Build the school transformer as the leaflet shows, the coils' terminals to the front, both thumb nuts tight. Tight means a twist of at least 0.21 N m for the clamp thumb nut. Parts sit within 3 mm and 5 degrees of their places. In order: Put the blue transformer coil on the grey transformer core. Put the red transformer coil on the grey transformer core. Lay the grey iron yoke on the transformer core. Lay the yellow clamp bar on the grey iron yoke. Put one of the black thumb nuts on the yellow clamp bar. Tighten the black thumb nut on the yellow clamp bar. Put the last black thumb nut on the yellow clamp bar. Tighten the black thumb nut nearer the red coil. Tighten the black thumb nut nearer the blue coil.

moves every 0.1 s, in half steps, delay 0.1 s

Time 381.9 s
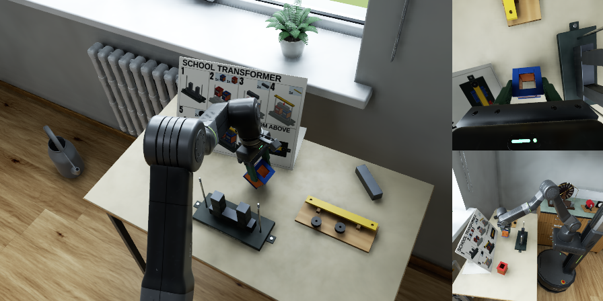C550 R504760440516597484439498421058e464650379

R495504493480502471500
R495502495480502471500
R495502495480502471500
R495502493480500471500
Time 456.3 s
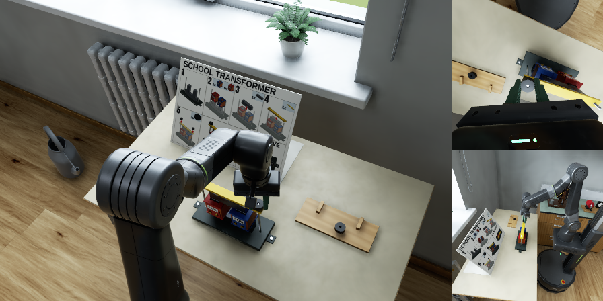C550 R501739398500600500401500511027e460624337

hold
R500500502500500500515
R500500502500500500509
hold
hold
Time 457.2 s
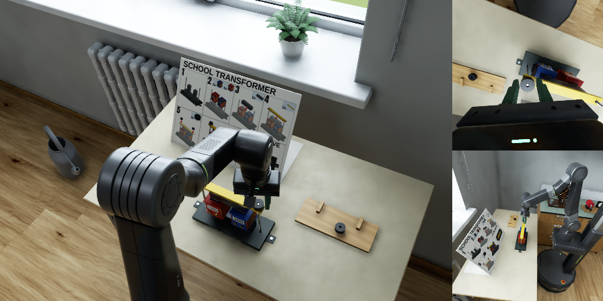C550 R501739398500600500401500512036e460624338

R500498500500434500500
R500498500500412500500
R498500498500400500500
R498500498500394500500
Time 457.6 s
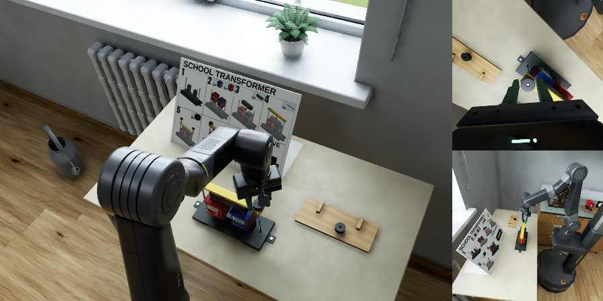C550 R501739399500600500408500460036e460624338

R500498498502394500500
R500498498502394500500
R500498498500394500500
R498498500500394500500
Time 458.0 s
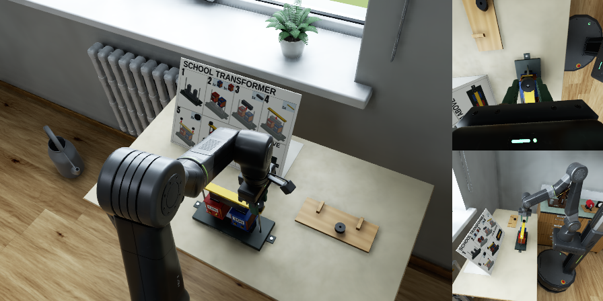C550 R501739398500600500457500410036e460624337

R498498500500394500500
R500500498500394500500
R500500498500394500500
R500498498500394500500
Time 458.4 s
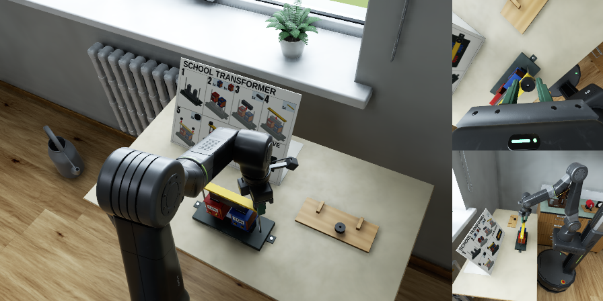C550 R501739398500600500536500407036e460624337

R498498498500392500500
R498498498500394500500
R500500500500394500500
R500500500500394500500
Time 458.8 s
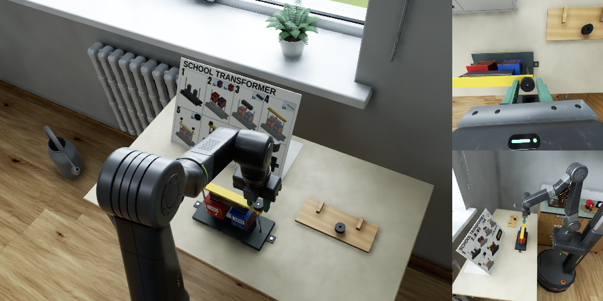C550 R501739398500600500596500472036e460624338

R500498498500394500500
R498498498500394500500
R498498498500394500500
R500500500500394500500
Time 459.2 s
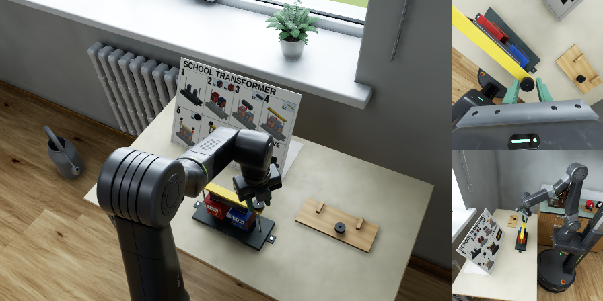C550 R501739398500600500586500551036e460624338

R500498500500394500500
R500498498500394500500
R498498498502394500500
R498500498502394500500
